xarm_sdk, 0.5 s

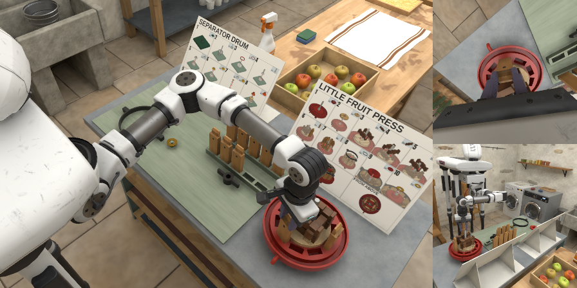R 592 -336 158, 0 0 -100, 34 94 0, 29. Base. Camera 157 -489 931, 48 45 -75, 70 -71 2
arm.set_servo_cartesian([592.2, -335.6, 158.0, -179.8, 0.2, 160.2])
arm.set_gripper_position(225)
base.move(0.0, 0.0, 0.0)

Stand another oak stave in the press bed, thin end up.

arm.set_servo_cartesian([592.0, -335.6, 154.4, -179.9, 0.2, 160.2])
arm.set_gripper_position(341)
base.move(-0.1, -0.1, 0.0)
